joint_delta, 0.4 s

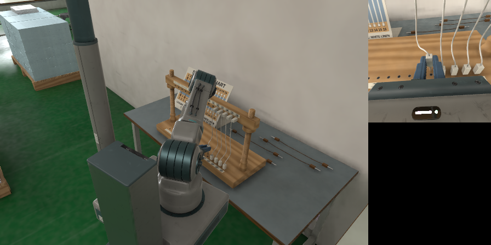R joints -21 73 19 122 -137 93 -4, 513 174 112, 92 -22 -34, -23 -97 0, 13. Torso joints 612. Base. Camera -417 -374 977, 67 50 -55, 60 -80 0

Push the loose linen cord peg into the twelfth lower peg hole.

R495508500490508503498487 B500500500
